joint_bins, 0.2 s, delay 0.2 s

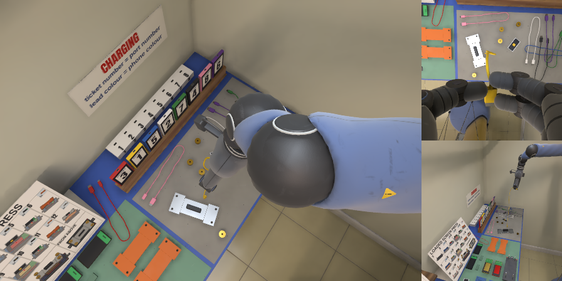R joints 24 146 -25 107 -75 44 -130, 363 -768 1298, 9 -10 -99, -75 -66 0, 4, tips 0 -17 159, 15 6 161, -15 14 160. Torso joints 596. Base. Camera 427 -610 1880, -8 -35 -94, -98 19 1

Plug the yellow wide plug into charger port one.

128 128 128 128 128 129 127 0 128 128 128 128 128 128 128 128 128 128 128 128 128
